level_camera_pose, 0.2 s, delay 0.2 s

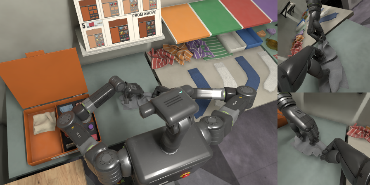R 166 1061 591, -46 86 -21, -43 0 90, 0, tips 14 42 126, 16 53 126, 6 45 63, -10 43 56, -22 42 51. L 52 1062 591, 2 100 1, -93 2 -36, 40, tips 15 -19 124, 21 -74 126, 4 -74 126, -13 -75 122, -27 -77 109. Base. Camera 1901, 6 86 51, 100 -7 0
R541765398454586479457500590000t500500500i500500500m500500500r500500500l500500500 L513765398502600501407502464040t500500500i500500500m500500500r500500500l500500500 B500500500

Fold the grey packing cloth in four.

R541765398454586479457500590001t502517494i503482493 L511761396502600501412502452040
